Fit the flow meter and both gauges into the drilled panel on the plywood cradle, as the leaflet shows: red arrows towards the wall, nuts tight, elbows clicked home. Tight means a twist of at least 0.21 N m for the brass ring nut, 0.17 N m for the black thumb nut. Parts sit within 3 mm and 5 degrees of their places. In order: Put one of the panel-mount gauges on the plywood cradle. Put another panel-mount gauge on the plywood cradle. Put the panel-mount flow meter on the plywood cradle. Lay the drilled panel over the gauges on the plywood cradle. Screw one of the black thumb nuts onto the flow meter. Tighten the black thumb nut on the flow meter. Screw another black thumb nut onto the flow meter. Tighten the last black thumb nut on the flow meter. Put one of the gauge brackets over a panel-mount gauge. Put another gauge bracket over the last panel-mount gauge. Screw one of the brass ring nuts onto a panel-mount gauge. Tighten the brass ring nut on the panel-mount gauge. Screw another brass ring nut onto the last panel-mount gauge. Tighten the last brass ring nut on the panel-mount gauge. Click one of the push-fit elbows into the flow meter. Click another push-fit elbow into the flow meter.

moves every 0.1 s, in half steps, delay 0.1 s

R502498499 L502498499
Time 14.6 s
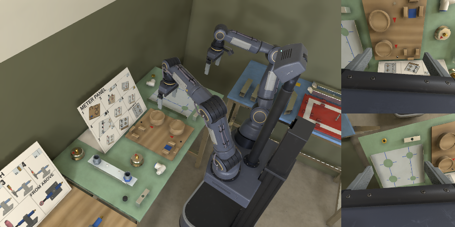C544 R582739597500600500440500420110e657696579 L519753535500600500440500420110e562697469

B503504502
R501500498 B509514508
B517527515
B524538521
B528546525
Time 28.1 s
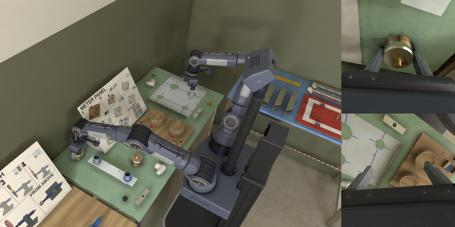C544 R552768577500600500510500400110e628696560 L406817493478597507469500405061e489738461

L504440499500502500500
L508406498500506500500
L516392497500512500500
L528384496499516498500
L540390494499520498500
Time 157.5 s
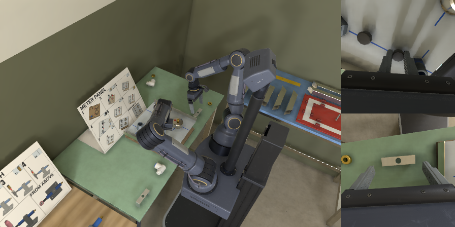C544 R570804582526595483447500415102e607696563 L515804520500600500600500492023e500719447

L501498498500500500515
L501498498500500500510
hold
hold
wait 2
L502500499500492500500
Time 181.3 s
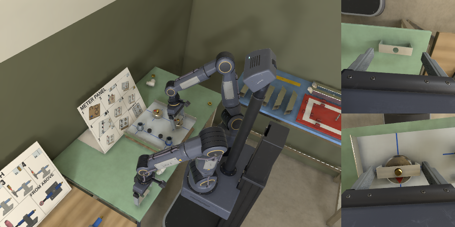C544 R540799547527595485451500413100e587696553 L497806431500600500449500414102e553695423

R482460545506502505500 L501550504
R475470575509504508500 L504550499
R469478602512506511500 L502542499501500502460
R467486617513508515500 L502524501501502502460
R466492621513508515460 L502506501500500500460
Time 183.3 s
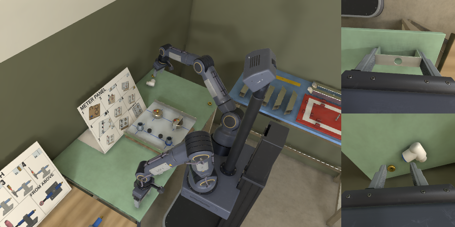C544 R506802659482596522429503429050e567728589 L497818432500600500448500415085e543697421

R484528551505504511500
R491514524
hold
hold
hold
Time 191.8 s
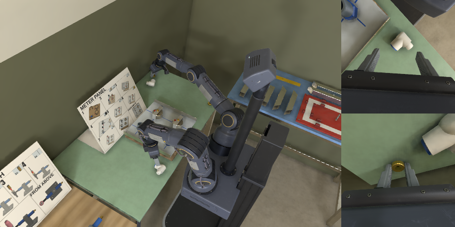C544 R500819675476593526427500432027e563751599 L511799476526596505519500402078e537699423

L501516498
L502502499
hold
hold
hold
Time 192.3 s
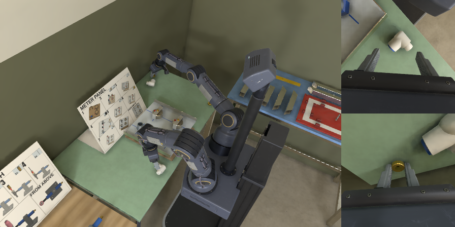C544 R500819675476593526427500432027e563751599 L511802476526597504518499402078e535699424

hold
L502500499
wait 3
R503476497502498499500
R504456493503492497500
R504442474504468486500
R506444450507444475500
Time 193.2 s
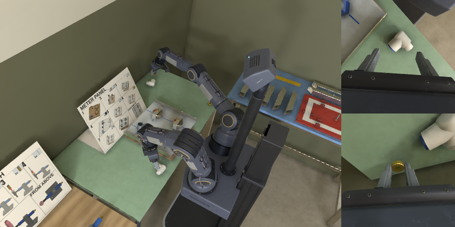C544 R500812673477594525434504425027e563747597 L511802476526597504518499402078e535699424

R508446431511424467500
R510450417510414465500
R510454409508410464500
R510460409504410465500
R510462405502408466500e504450457
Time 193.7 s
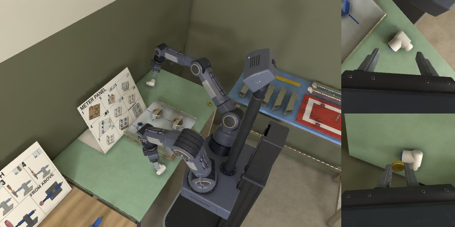C544 R502799652489597520509521403027e565728587 L511802476526597504518499402078e535699424

R510466405500408466500e506454458
R510470403498408467500
R510472403494406468500
R510474405491408471500
R510476403489408472500
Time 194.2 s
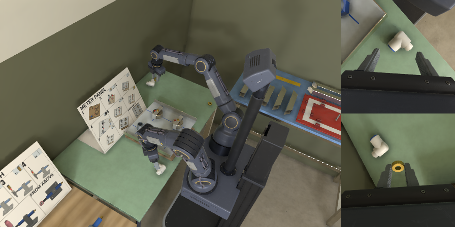C544 R504792626503599514584505446027e568717578 L511802476526597504518499402078e535699424

R512480402486408475500
R511480400484406474500
R510482403482410476500
R510484403478410477500
R512486402476408478500
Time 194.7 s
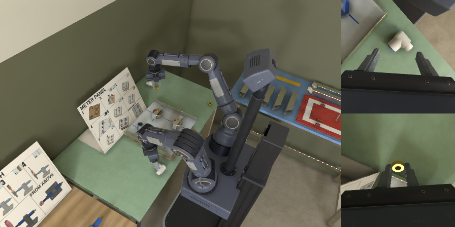C544 R507787600517598508594482528027e570713573 L511802476526597504518499402078e535699424

R511488400473408479500
R509490401471408480500
R512494402469410482500
R511500400466412483500
R510504409466420485500
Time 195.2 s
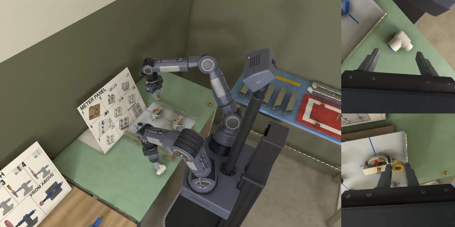C544 R509785574530595502537487592027e568712571 L511802476526597504518499402078e535699424

R508510431473436487500
R505514456481458493500e484518509
R504510478489480497500e492516515
hold
hold
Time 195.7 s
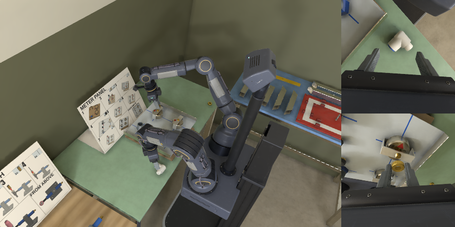C544 R510788563536593499503500600027e565716572 L511802476526597504518499402078e535699424

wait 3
R502498501
R505498503
hold
hold
R502500499
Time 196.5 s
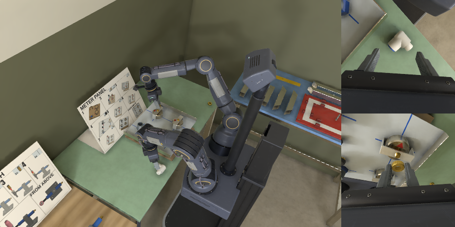C544 R510788564536593499503500600027e566716572 L511802476526597504518499402078e535699424

R502502499
R500514500
R500526500
R500526500
R502518501
R502512501
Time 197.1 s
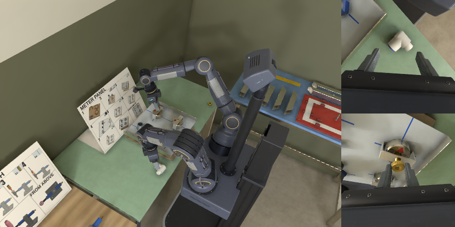C544 R510792564536593499503500600027e564717573 L511802476526597504518499402078e535699424

R502508499
R502504499
hold
hold
R502500499500540500500
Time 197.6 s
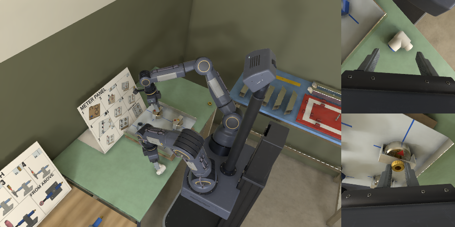C544 R510794564536593499503500600027e564717573 L511802476526597504518499402078e535699424

R502500499500582500500
R501500498500602500500
R502500499502600499500
R502500499502602499500
R502500499502600499500
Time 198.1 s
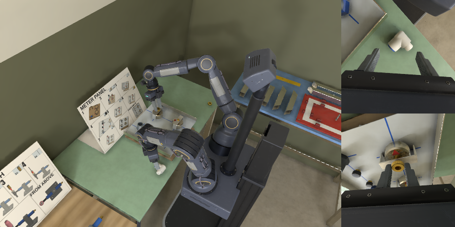C544 R510794563523593472577500564027e571714577 L511802476526597504518499402078e535699424

R502500499502602499500
R502500499502604499500
R502500499502604499500
R502500501499602498500
R502500501499602498500
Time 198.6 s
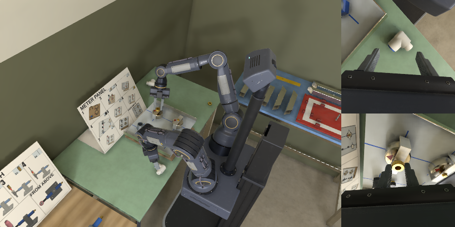C544 R509794563490593465597501475027e585705574 L511802476526596504518499402078e535699424

R502500501501602498500
R502500501501602498500
R502500501499600498500
R504500501499600498500e518474444
R505500503499602498500
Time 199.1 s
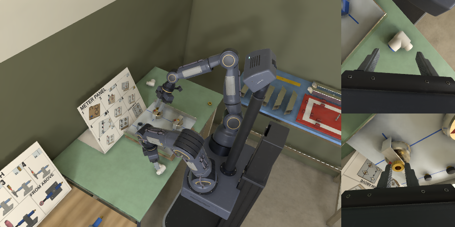C544 R509794563466593487537501407027e595698563 L511802476526597504518499402078e535699424

R504500501499602498500
R504500501499598498500
R504500501498598499500
R506500500498600501500e464496404
R506500500500604500500
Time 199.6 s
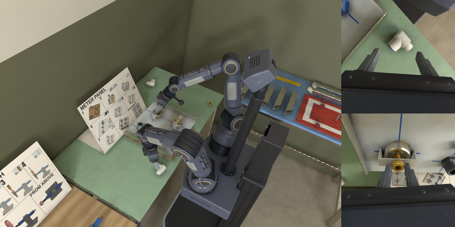C544 R509794564469593519448500415027e590694542 L511802476526597504518499402078e535699424

R506500500500600500500
R506498500500604500500
R506498498500600500500
R504498499500600500500
R504498499500602500500
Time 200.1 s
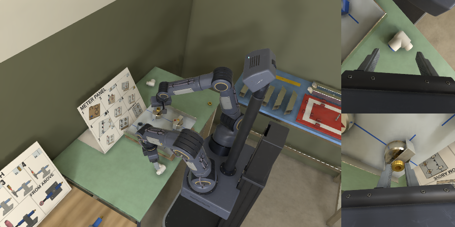C544 R510794564497593536400500491027e575701519 L511802476526597504518499402078e535699424

R504498499500602500500
R504498499501602502500
R504498499501600504500
R504498499502600501500
R504498499502602501500
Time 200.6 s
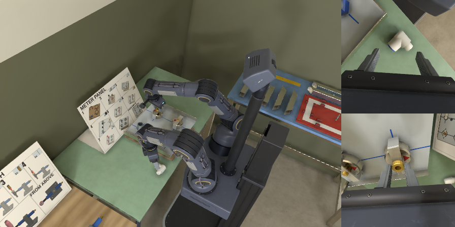C544 R510794564527593523434501575027e559713514 L511802476526597504518499402078e535699424

R502498499502602501500
R502498499501600502500
R502498499501600502500
R502498499502602501500
R502498499502596499500e481516520
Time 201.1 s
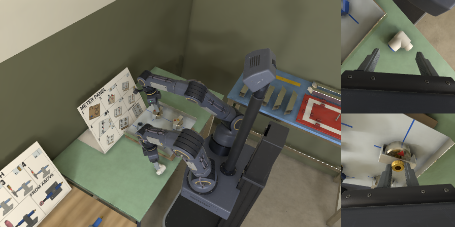C544 R510794563535593492522500598026e550720522 L511802476526597504518500402078e535699424

R502498499502564499500
R502498501502526499500
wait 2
R502498501500500500515
R502498501500500500511
hold
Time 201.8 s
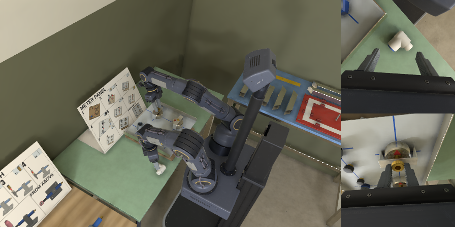C544 R510794563531593482549500587026e549721523 L511802476526597504518500402078e535699424

hold
hold
R502500499
R502500499500494500500
R502500501501458504500
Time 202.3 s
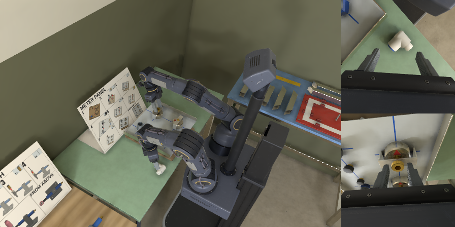C544 R510794563532593483548500588037e549721523 L511802476526597504518500402078e535699424

R502500501500412508500
R502500501501388510500
R502500501500382513500
R502498501497382511500
R502498501495382510500
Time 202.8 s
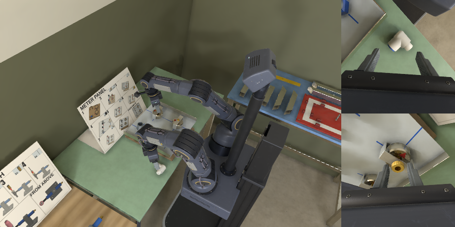C544 R510795564525596512457500590037e558713517 L511802476526596504518500402078e535699424

R501500502494382508500
R501500502492384507500e554456525
R501500502491384505500
R502500501490384503500
R502500499489382499500
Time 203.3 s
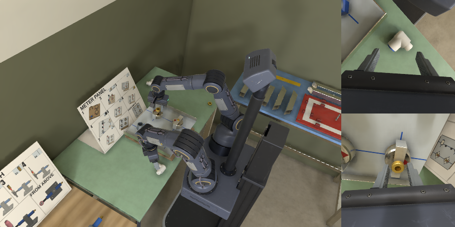C544 R510795564500598518400500503037e573701526 L511802476526596504518500402078e535699424

R502500499489386497500
R500500500490384495500
R502500499491382492500
R502498499493384492500
R502498499493384492500
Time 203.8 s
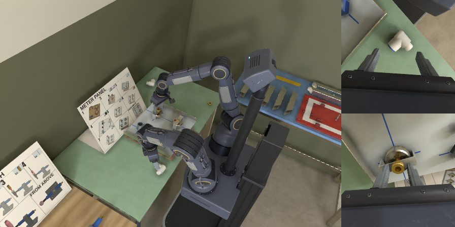C544 R509795564493600506441501419037e579698542 L511802476526596504518500402078e535699424

R504500499495384489500
R504500501499384490500e489512533
R502500499502382493500
R502500499503380495500
R504500501501384498500
